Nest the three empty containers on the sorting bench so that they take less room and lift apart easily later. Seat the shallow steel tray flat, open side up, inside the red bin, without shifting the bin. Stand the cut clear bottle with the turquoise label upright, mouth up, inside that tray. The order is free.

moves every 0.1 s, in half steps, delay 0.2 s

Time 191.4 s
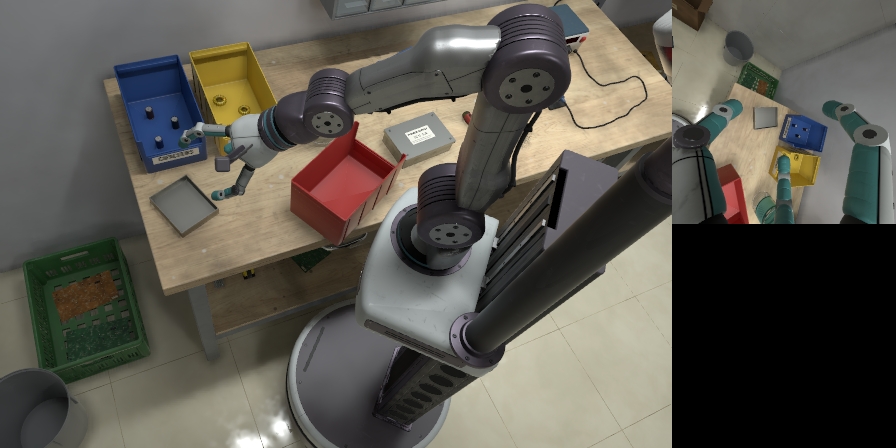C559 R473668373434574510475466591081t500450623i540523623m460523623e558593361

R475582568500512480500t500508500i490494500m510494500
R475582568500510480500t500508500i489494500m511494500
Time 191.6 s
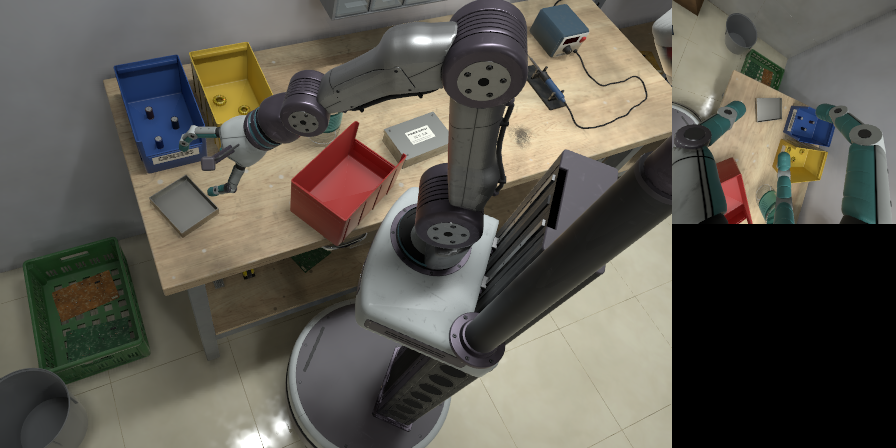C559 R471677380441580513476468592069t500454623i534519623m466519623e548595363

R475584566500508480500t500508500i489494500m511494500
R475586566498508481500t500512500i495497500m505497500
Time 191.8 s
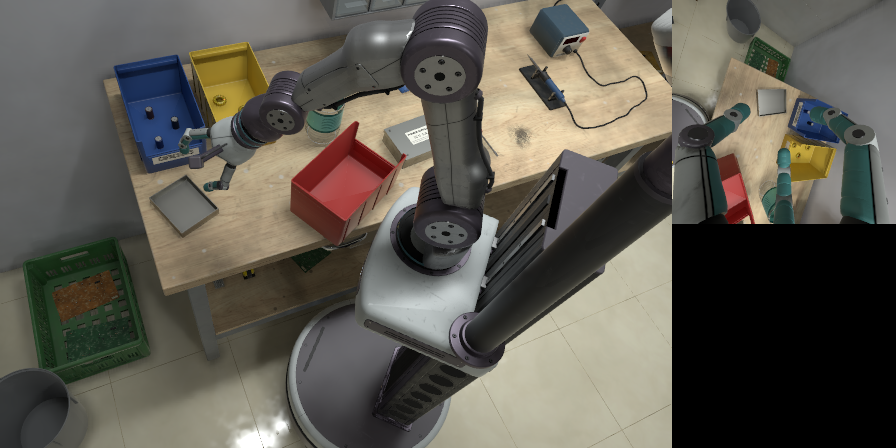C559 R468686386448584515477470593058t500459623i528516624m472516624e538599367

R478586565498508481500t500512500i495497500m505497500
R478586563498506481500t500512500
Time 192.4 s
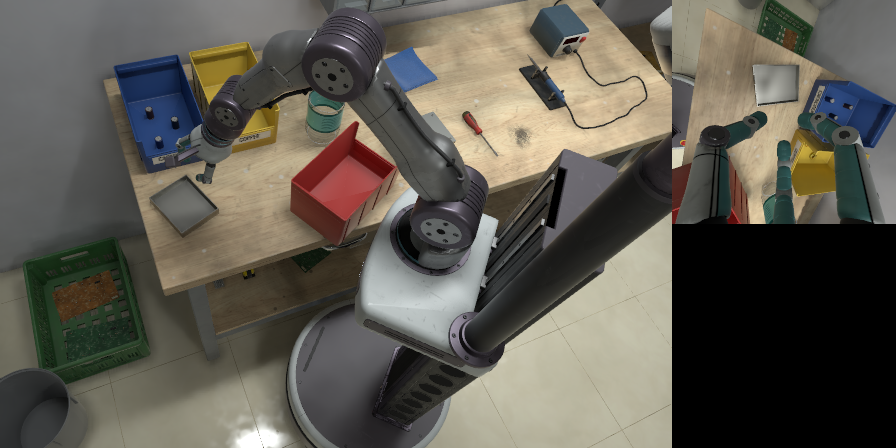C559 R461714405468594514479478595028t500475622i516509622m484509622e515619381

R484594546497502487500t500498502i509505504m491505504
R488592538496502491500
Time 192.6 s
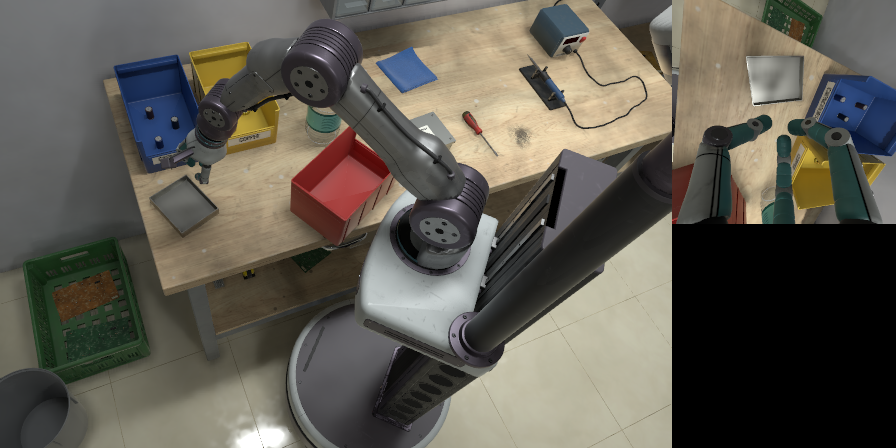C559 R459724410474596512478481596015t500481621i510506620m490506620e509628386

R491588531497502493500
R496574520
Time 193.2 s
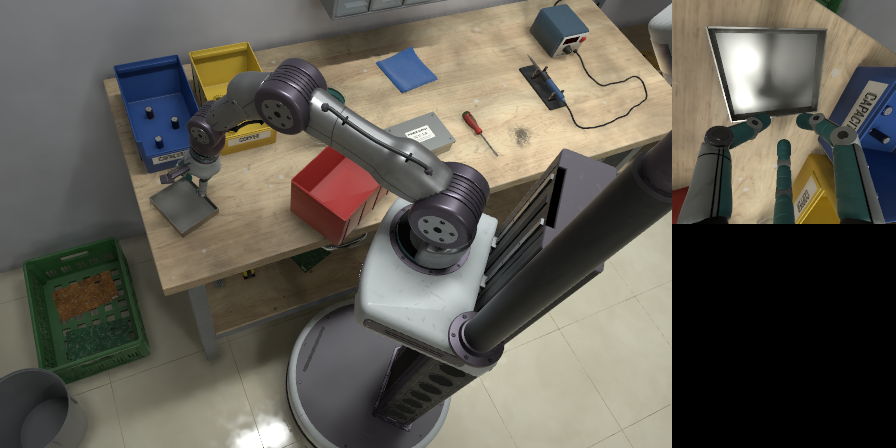C559 R456748417481598510478485597030t500478623i519511623m481511623e502650392

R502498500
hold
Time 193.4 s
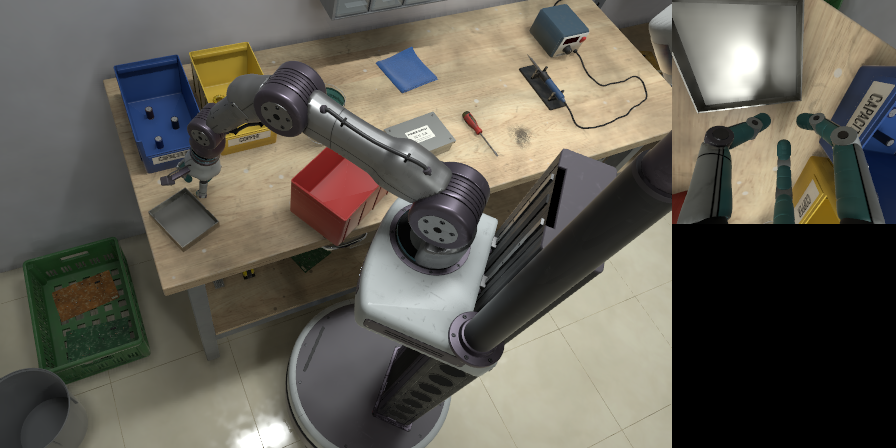C559 R456748417480597510478485597031t500478623i519511623m481511623e502650392

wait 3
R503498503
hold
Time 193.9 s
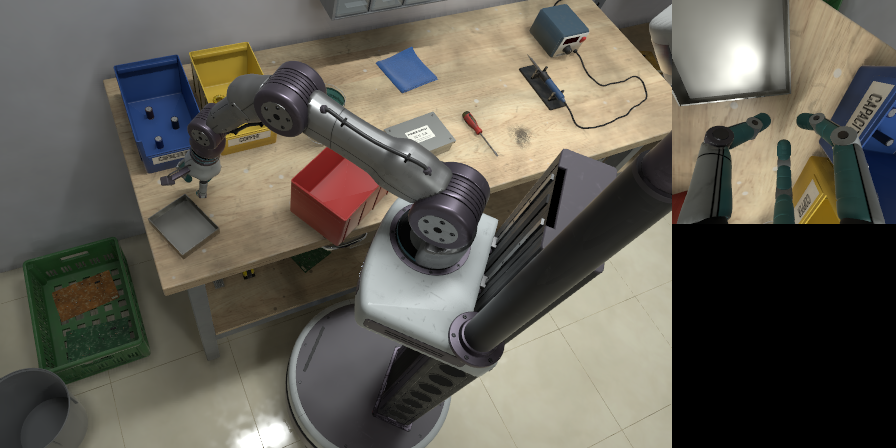C559 R456748417480597510478485596031t500478623i519511623m481511623e502650392

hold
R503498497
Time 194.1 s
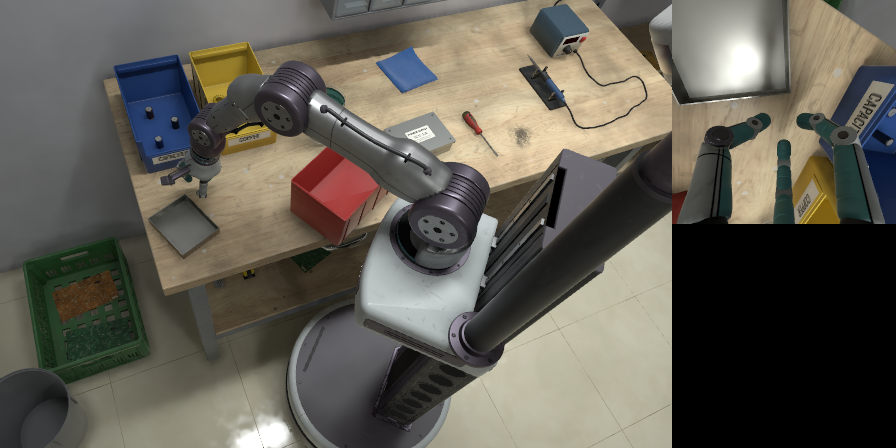C559 R456748417480597511478485596031t500478623i519511623m481511623e502650392

R506498483498500498500
R509500467497498497500
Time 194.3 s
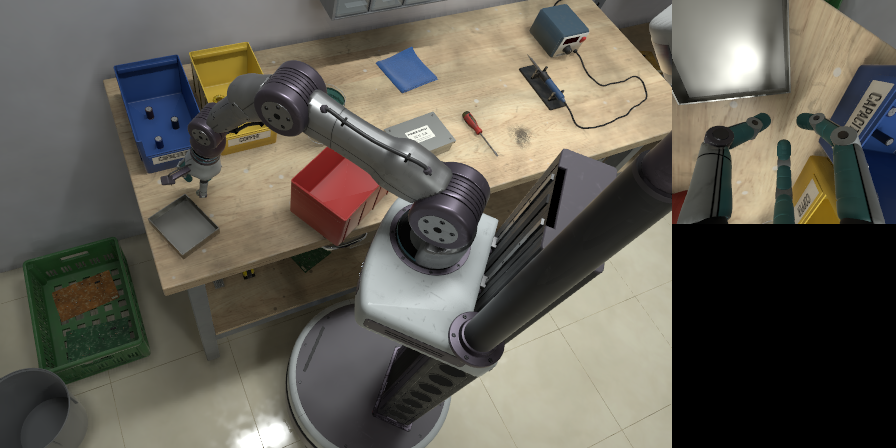C559 R456748417480597510478485596031t500478623i519511623m481511623e502650392

R509502457497496495500
R510504453497496495500
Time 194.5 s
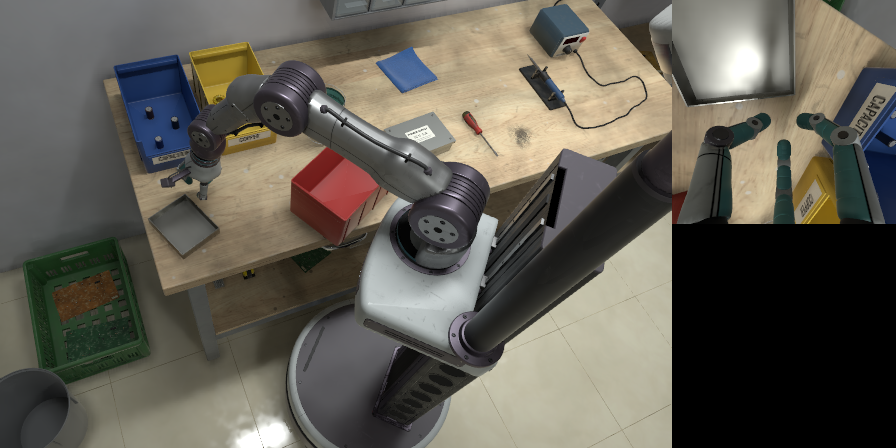C559 R457748413481598509478486597031t500478623i519511623m481511623e502649391

R510510461497498495500
R506514473
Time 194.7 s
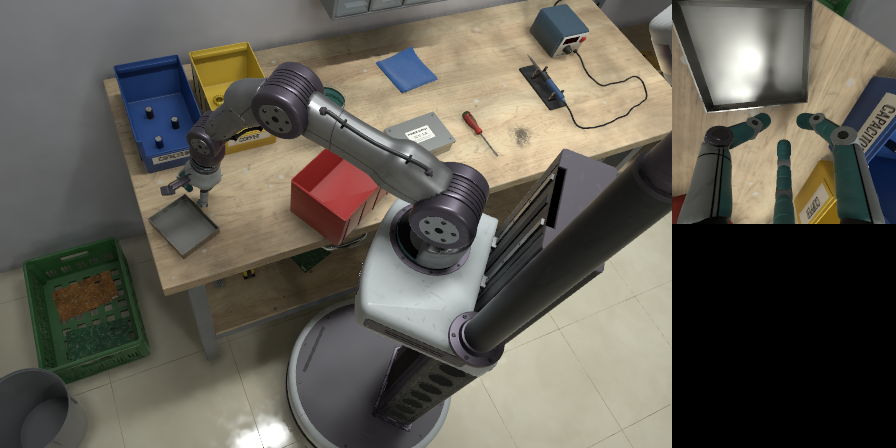C559 R458748408483598508476488596031t500478623i519511623m481511623e501648388

R505510487
hold
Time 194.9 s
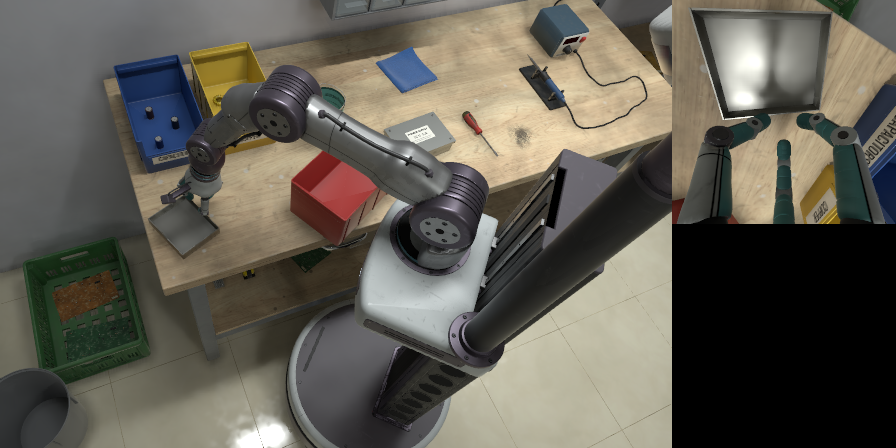C559 R459750405484598507476489596031t500478623i519511623m481511623e500649387

hold
hold
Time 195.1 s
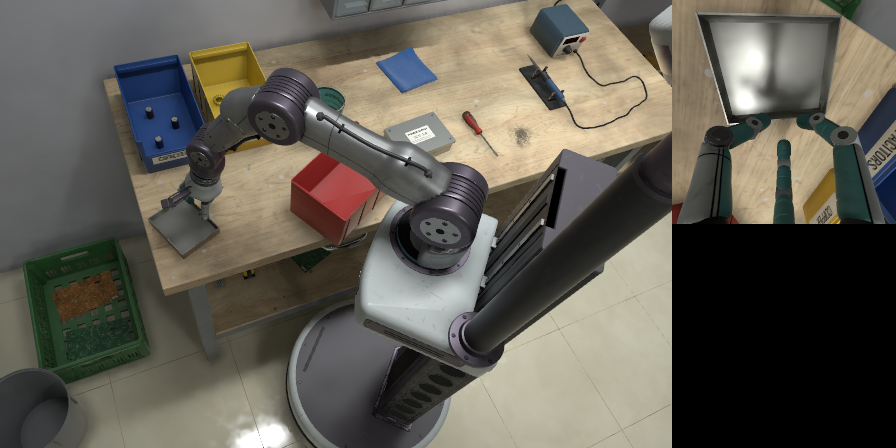C559 R459750405484598507476489596031t500478623i519511623m481511623e500649387

R501518496500498500500
R502536492
R501538494
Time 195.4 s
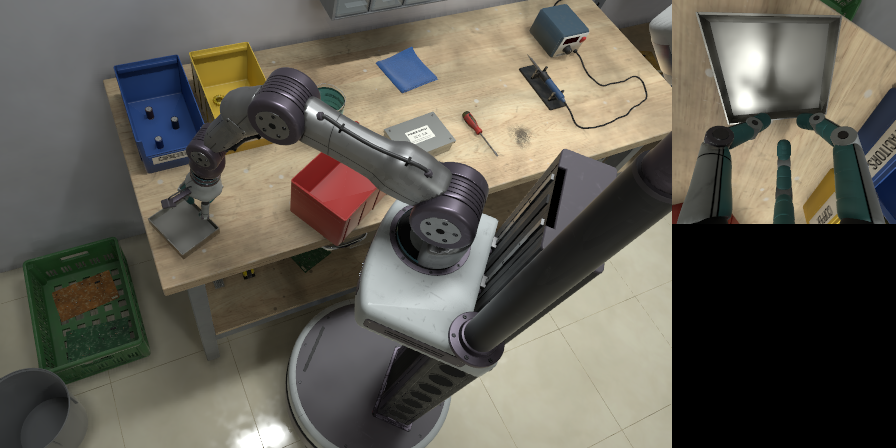C559 R459751404484598507475489596031t500478623i519511623m481511623e500650387

R502528498
R504514501
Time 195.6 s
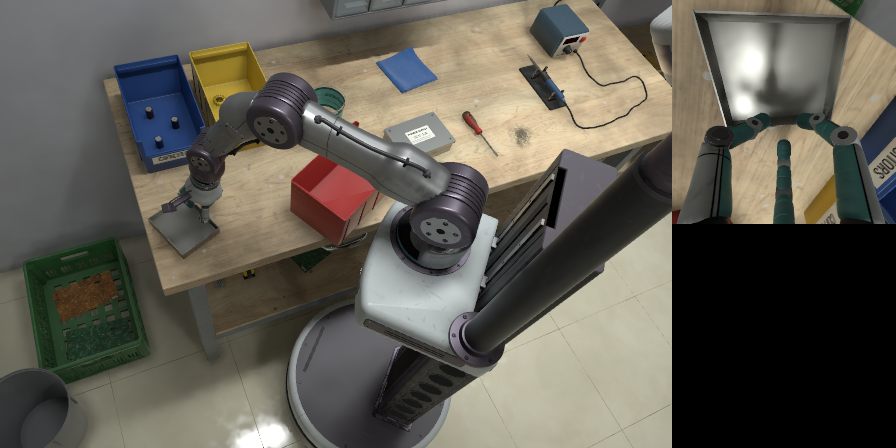C559 R459755403484599507475489596031t500478623i519511623m481511623e499654386

R504504501
hold
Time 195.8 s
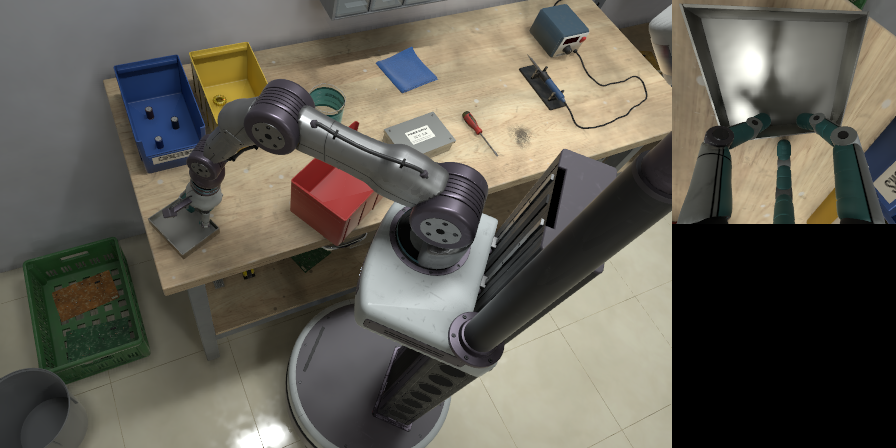C559 R459758403484598507475489596031t500478623i519511623m481511623e499655386

hold
Rt500505500i496497500m504497500
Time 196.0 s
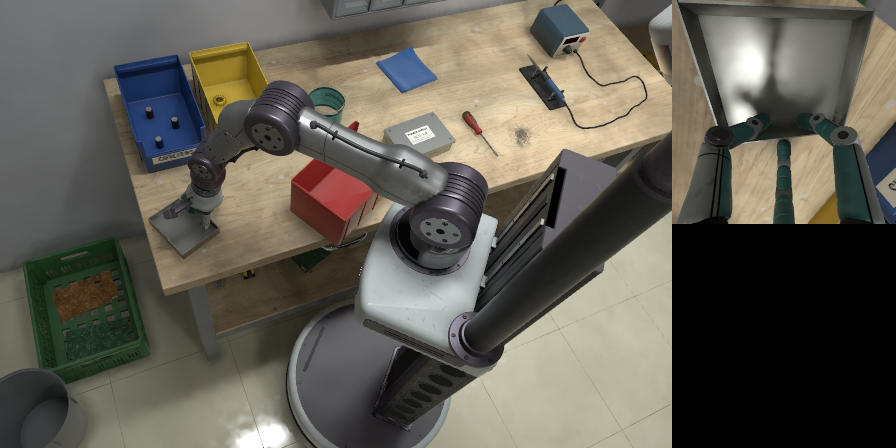C559 R459758403484598507475489596031t500478623i519511623m481511623e499655386

hold
Rt500505500i495497500m505497500
Rt500505500i495497500m505497500
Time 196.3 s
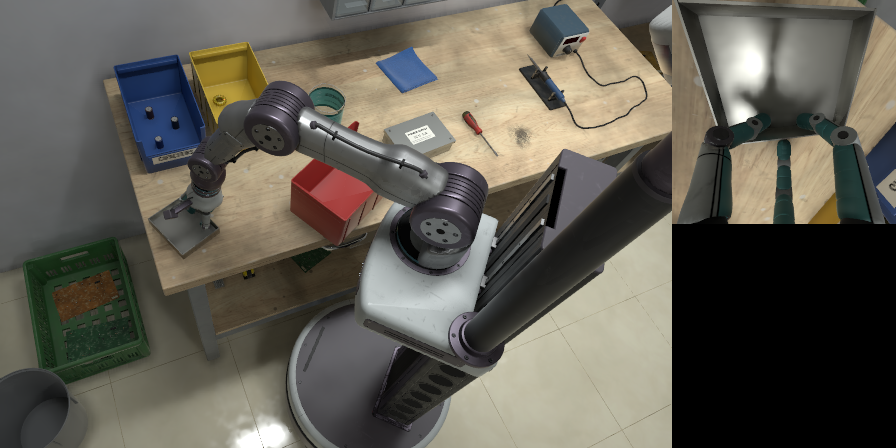C559 R459758403484598507475489596027t500480623i517510623m483510623e499655386

Rt500505500i495497500m505497500
Rt500505500i495497500m505497500
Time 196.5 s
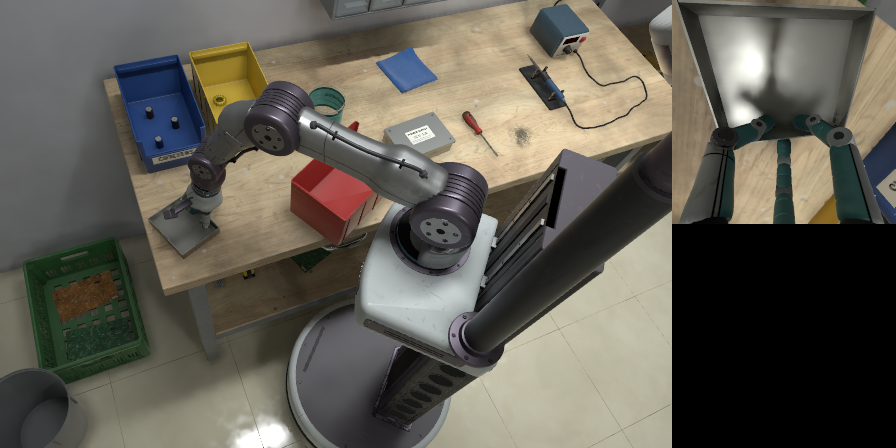C559 R459758403484598507475489596021t500483623i515508623m485508623e499655386

Rt500505500i495497500m505497500
Rt500505500i495497500m505497500
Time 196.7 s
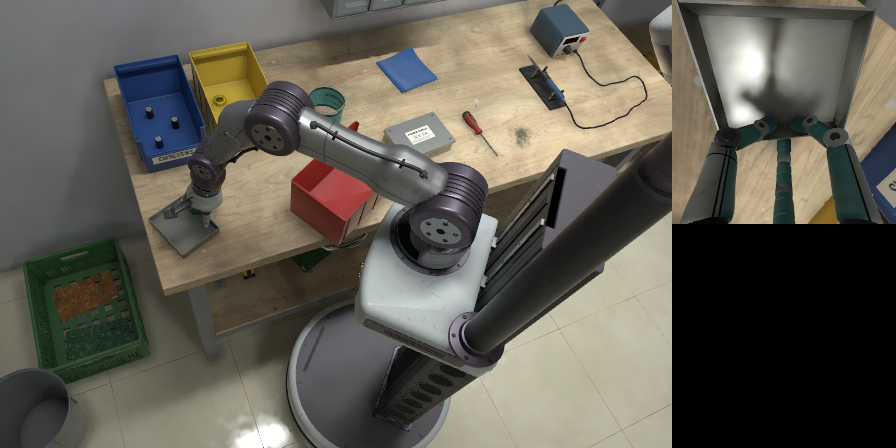C559 R459758403484598507475489596015t500486623i512507623m488507623e499655386

Rt500505500i495497500m505497500
Rt500505500i495497500m505497500
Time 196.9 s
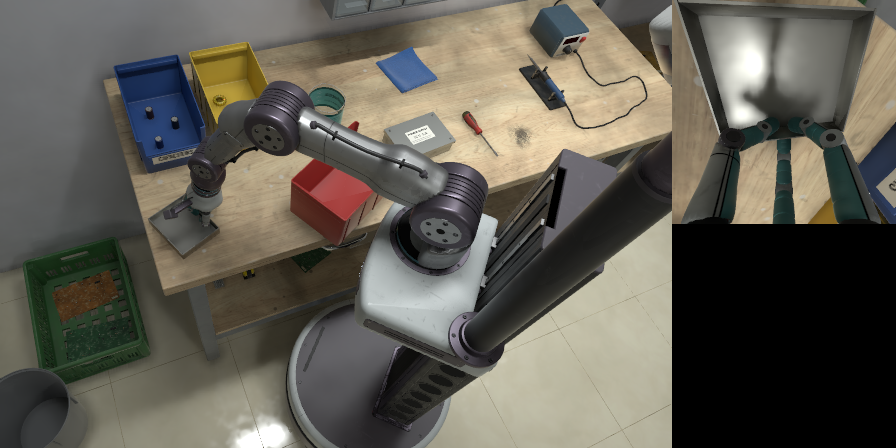C559 R459758403484598507475489596009t500489623i509505624m491505624e499655386

Rt500505500i495497499m501499499
Rt500505497i492495495m509495494
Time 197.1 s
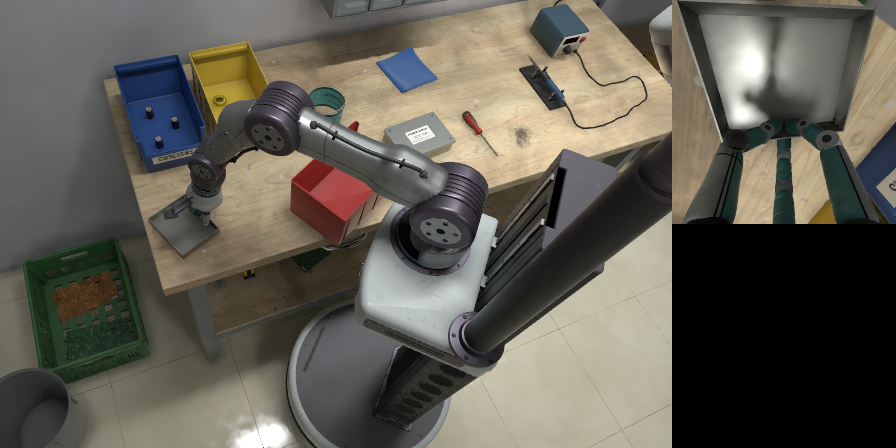C559 R459758403484598507475489596004t500491623i507504624m492505624e499655386

Rt500513491i481489485m521488484
Rt500521484i473484473m530483472
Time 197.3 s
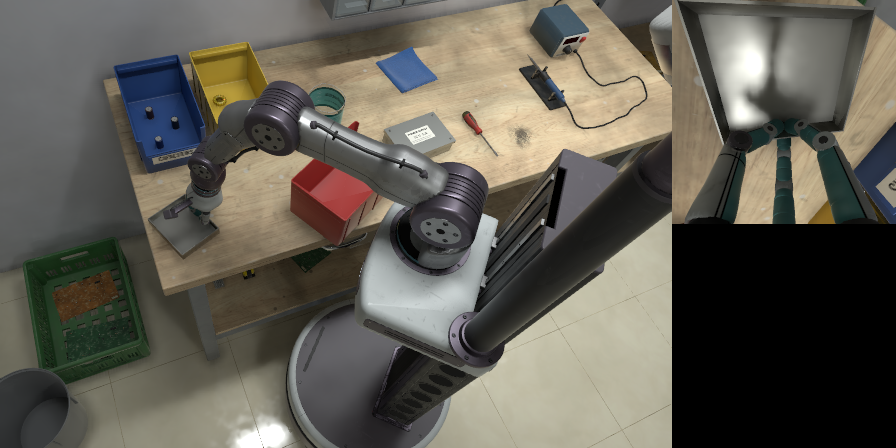C559 R459758403484598507475489596002t500493624i506504625m492505625e499655386

Rt500522483i472484472m531482470
R502494500
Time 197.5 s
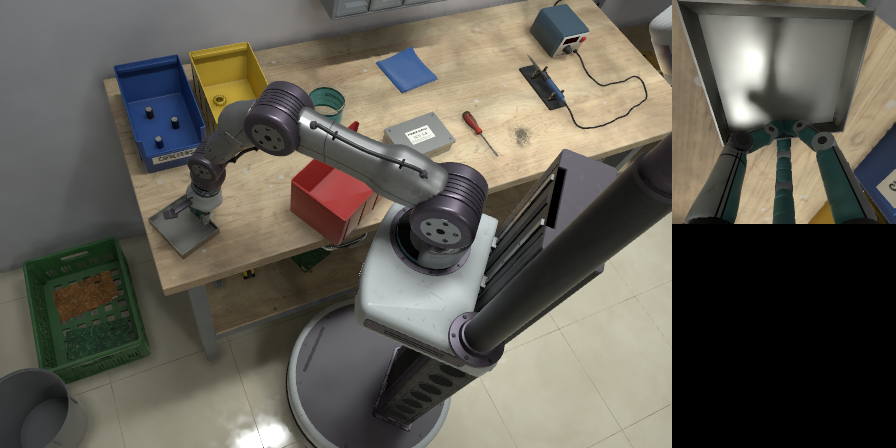C559 R459758403484598507475489596000t500495622i504502623m493504623e499656386

R502476500m530483471
R502454500i473485474m530483472
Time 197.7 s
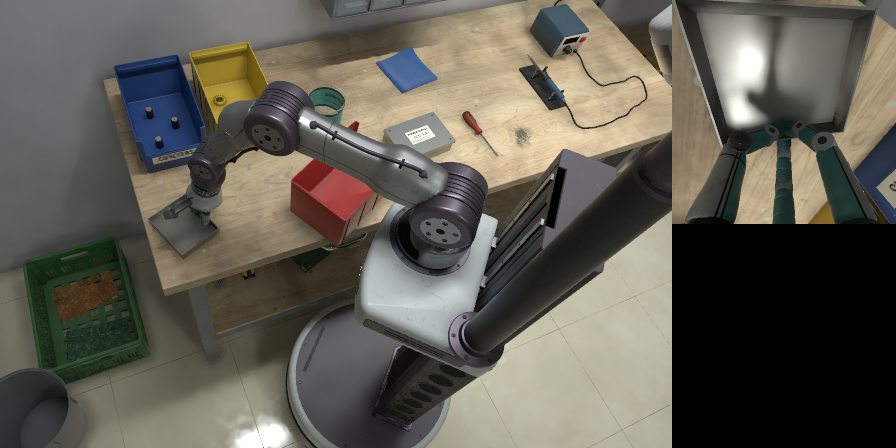C559 R459758403484598507475489596000t500495621i504502622m494504623e499655386

R502432500i473484473
R502422500
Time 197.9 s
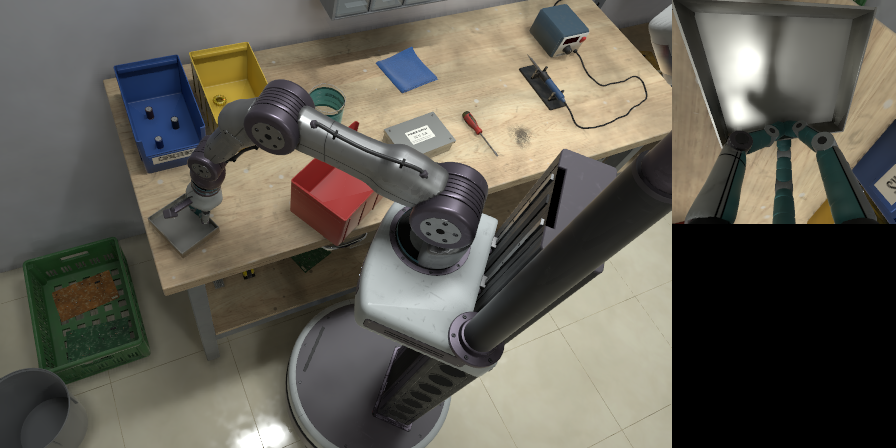C559 R459755403484598507475489596000t500496621i504502622m494504623e499651386

R502428500
R502446500
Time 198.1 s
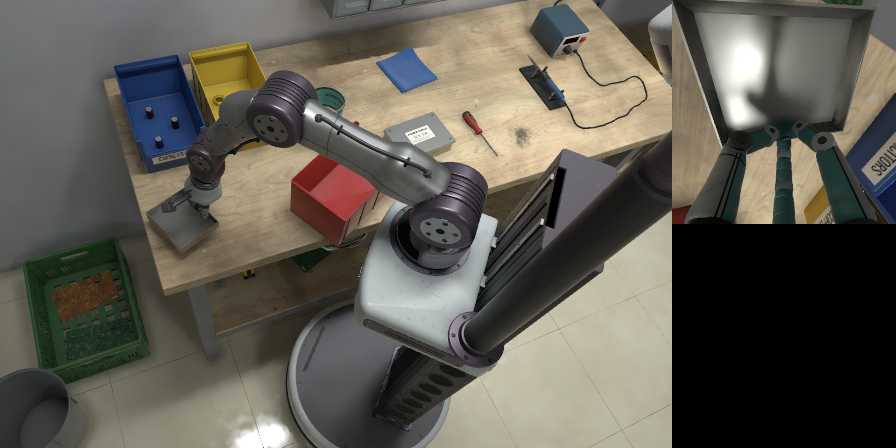C559 R459748403484598507475489596000t500496621i504502622m494504623e501644386

R502470502
hold
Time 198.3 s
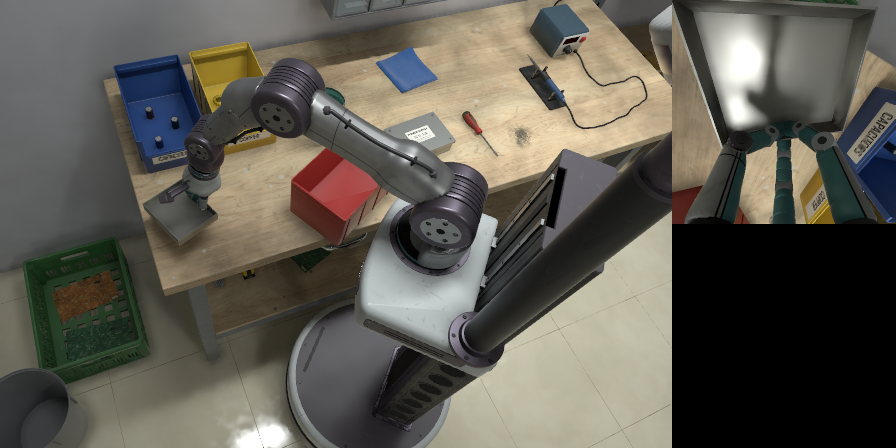C559 R459740403484598507475489596000t500496621i504502622m494504623e503640385

R502498500
hold
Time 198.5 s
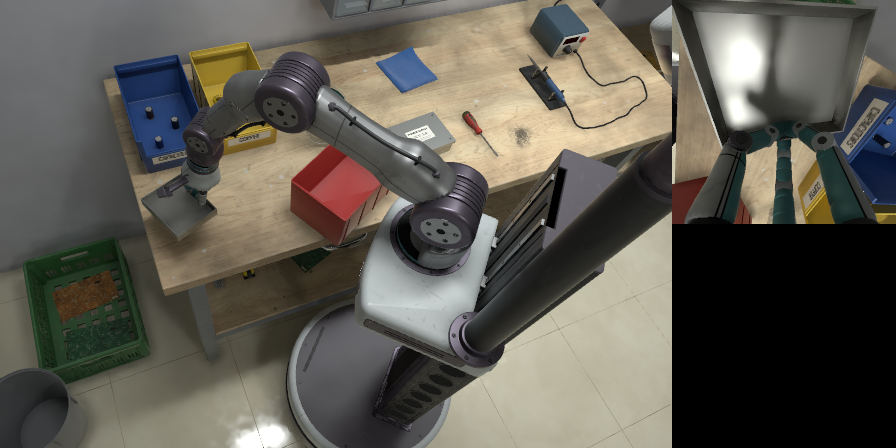C559 R459738403484598507475489596000t500496621i504502622m494504623e503639385

hold
hold
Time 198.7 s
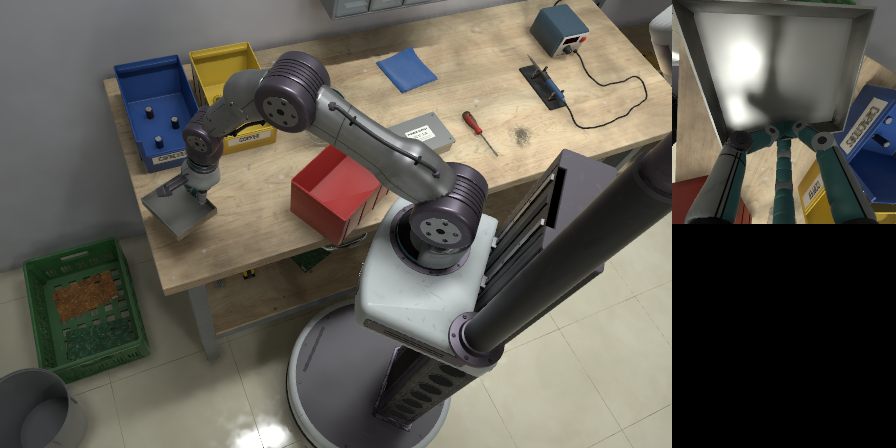C559 R459738403484598507475489596000t500496621i504502622m494504623e503639385

R502472500
R502444500
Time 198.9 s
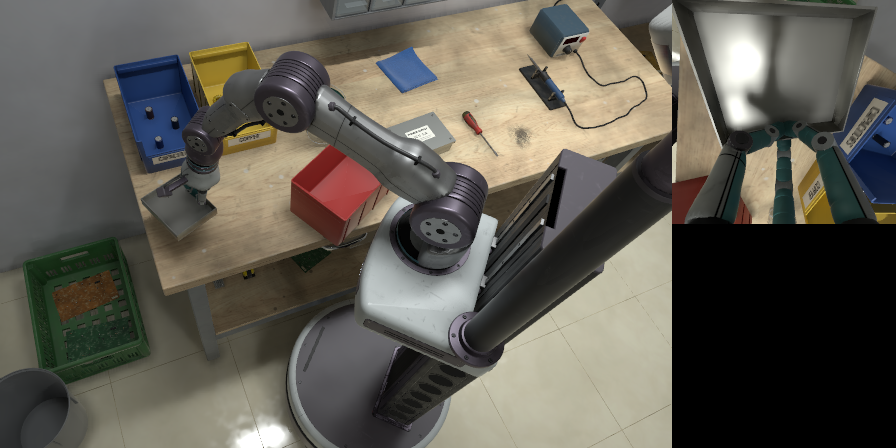C559 R459738403484598507475489596000t500496621i504502622m494504623e503639385

R504420501
R510406502500498500500
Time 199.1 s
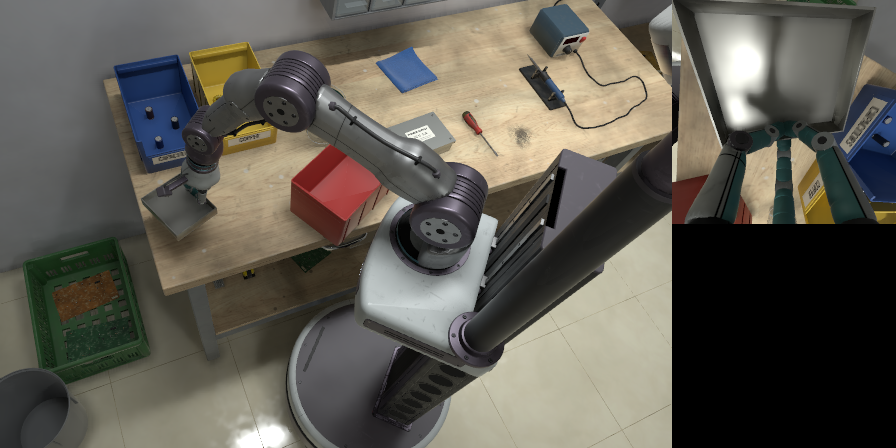C559 R458735403484598507475489596000t500496621i504502622m494504623e504635384

R532410511500494498500
R559426519501492496500
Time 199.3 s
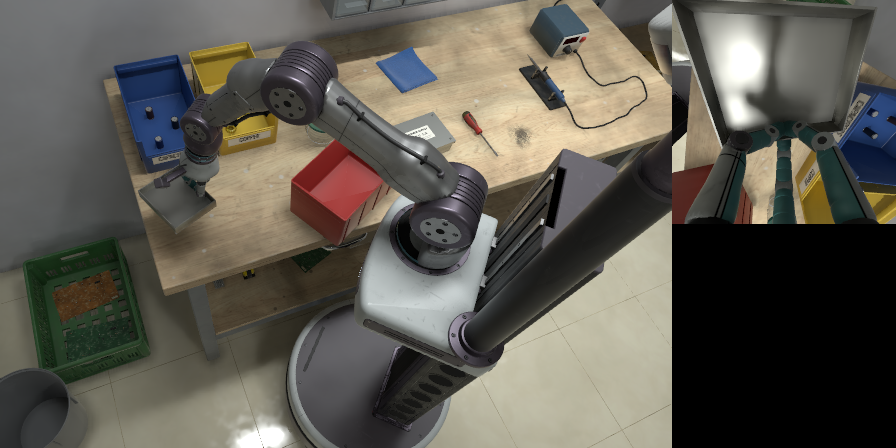C559 R459726403484598507474489596000t500496621i504502622m494504623e508628383

R584448526501488494500t500520485
R598466531502486492500
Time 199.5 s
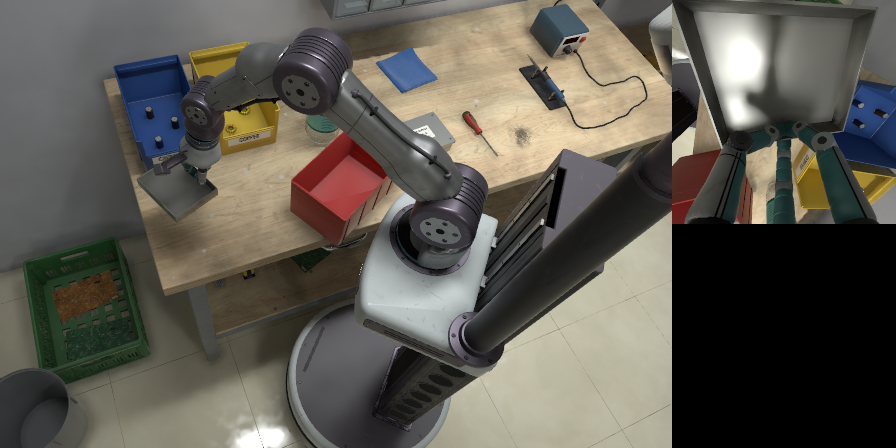C559 R463716405484598507472489595000t500496621i504502622m494504623e513621383

R603480534502488492500
R605488535502490492500
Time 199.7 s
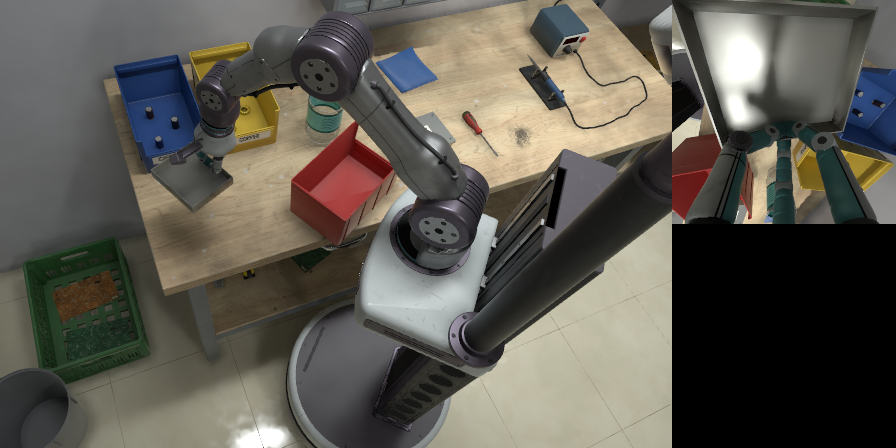C559 R472712407486599507467488594000t500496621i504502622m494504623e519615384

R605494535500490492500
R607498535499492494500
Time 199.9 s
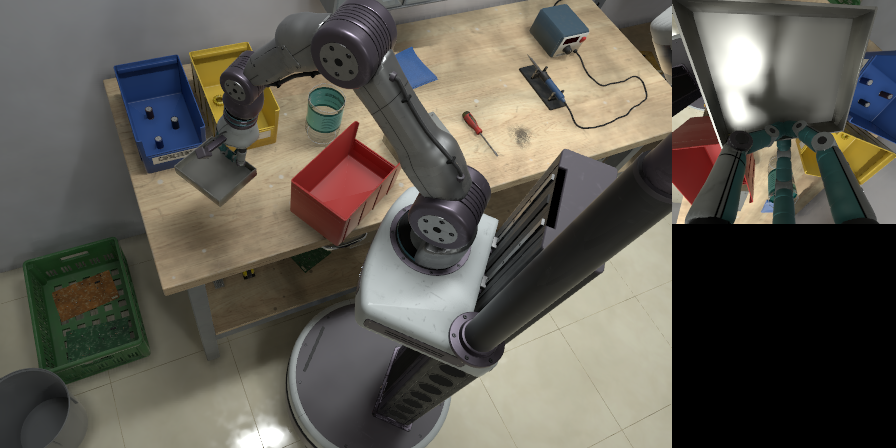C559 R483710410488599508463489592000t500496621i504502622m494504623e525611385

R607500535499496494500
R607500535499498494500
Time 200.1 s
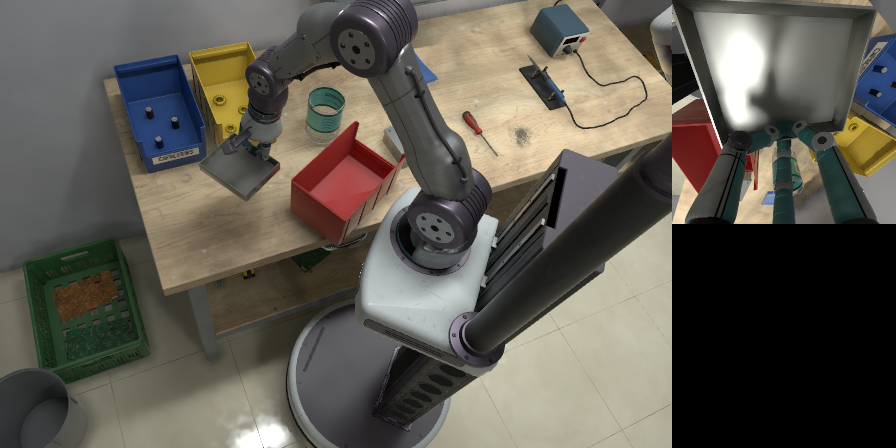C559 R494709413490599507460489591000t500496621i504502622m494504623e530608387

R607504537497498493500
R607510535497500493500
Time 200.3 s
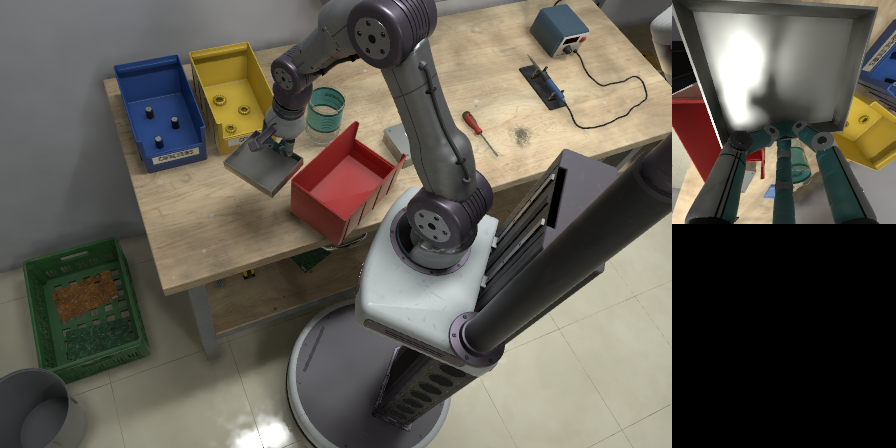C559 R505709416492599507458490590000t500496621i504502622m494504623e536606389

R607520535497504495500
R605530535497506495500
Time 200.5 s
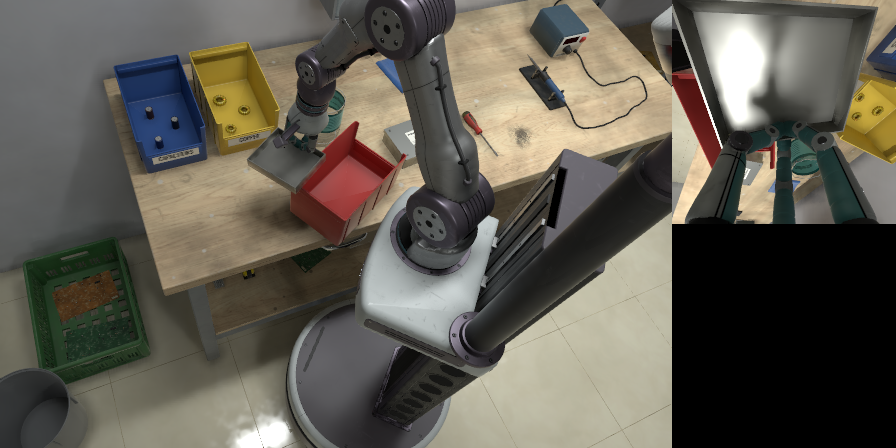C559 R516710420494600507458491590000t500496621i504502622m494504623e541605392

R598546531497506495500
R586562529497506497500
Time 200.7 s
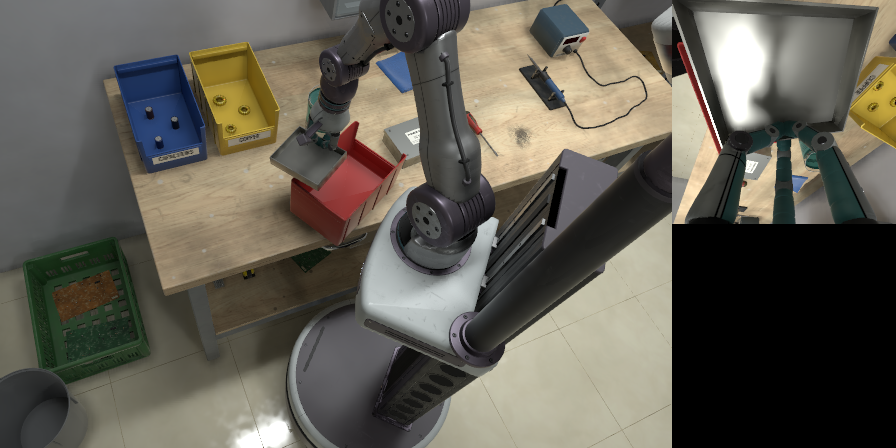C559 R527712423496600506459493591000t500496621i504502622m494504623e545606396

R563580522
R540596513498502500500
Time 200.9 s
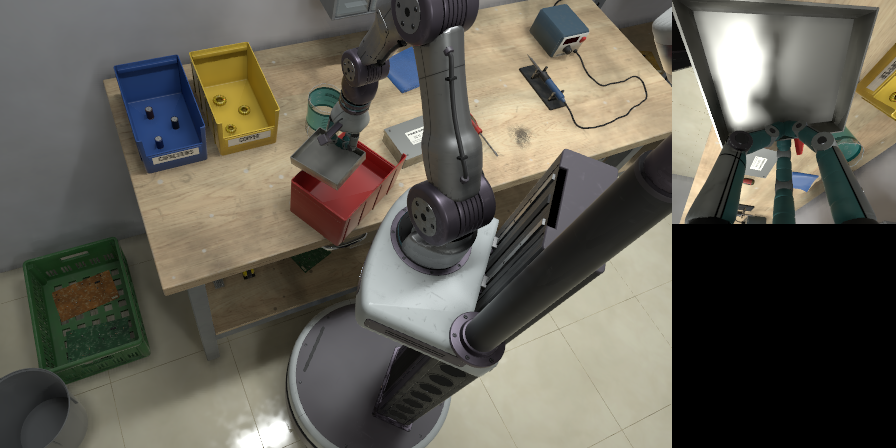C559 R536717426498600505461494592000t500496621i504502622m494504623e548610403

R521604507
R508606502
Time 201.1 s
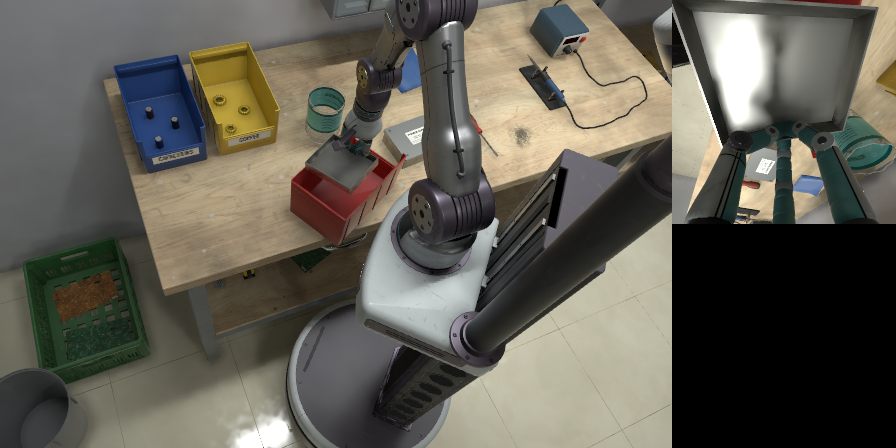C559 R542726427498600504462496592000t500496621i504502622m494504623e548617411

R502598498
R500582500
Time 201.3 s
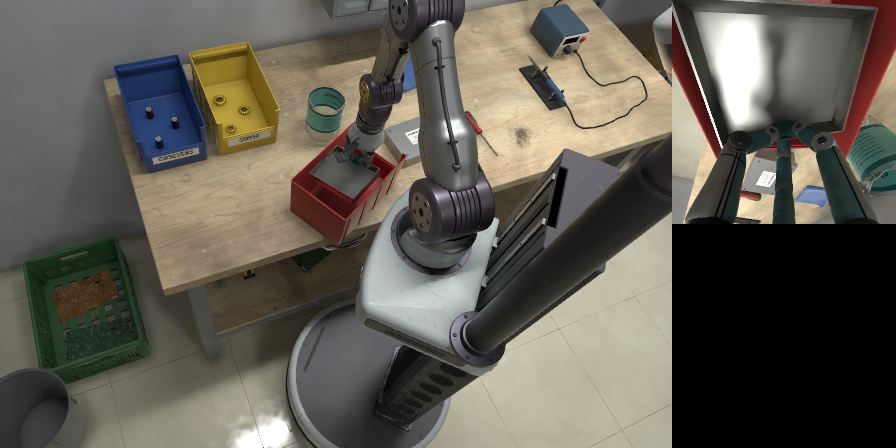C559 R544737428499600504462496593000t500496621i504502622m494504623e547627418

R500562500
R500544498
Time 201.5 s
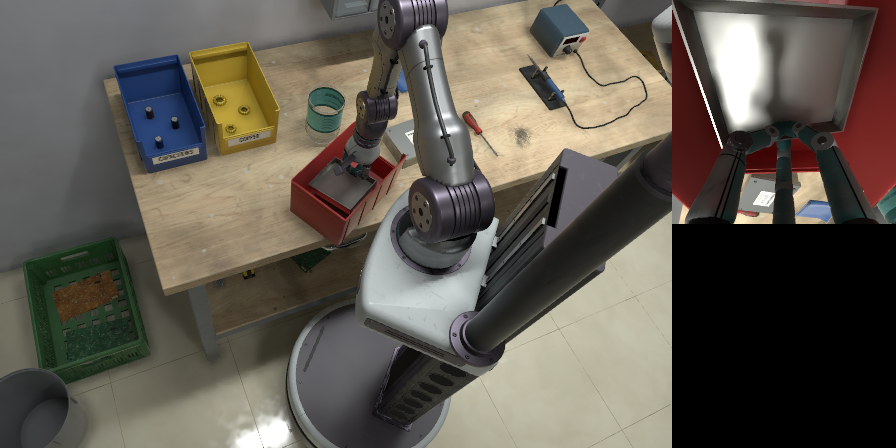C559 R544748428499600504462496593000t500496621i504502622m494504623e545635423

R502532498
R500524498
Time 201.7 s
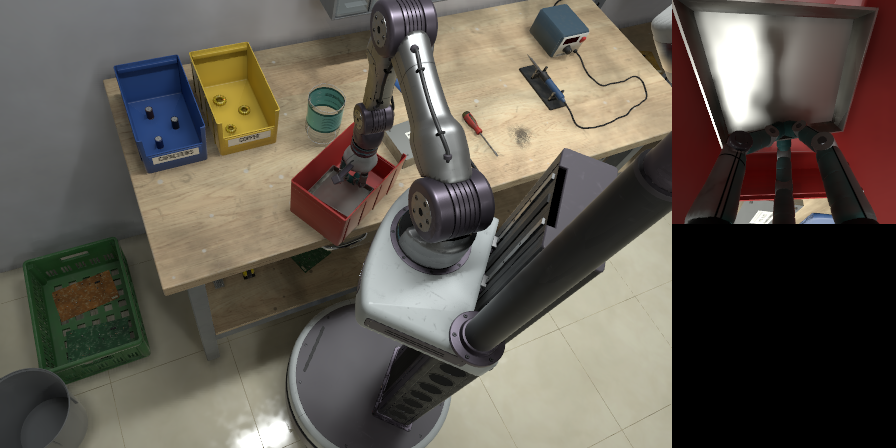C559 R544754428499600504462496593000t500496621i504502622m494504623e544640425

R500514498
hold
